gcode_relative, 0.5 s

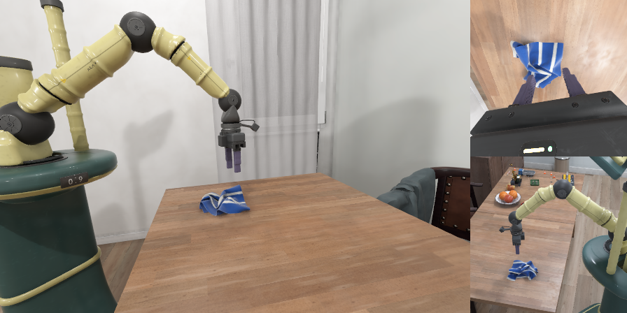R 427 427 153, 0 -1 -100, 87 -49 0, 54. Camera 847 -145 339, -57 80 -21, 82 57 -5

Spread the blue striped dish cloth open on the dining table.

G91 G1 X27.6 Y2.8 Z-48.6 A0.3 B-0.1 C18.0 S42.1
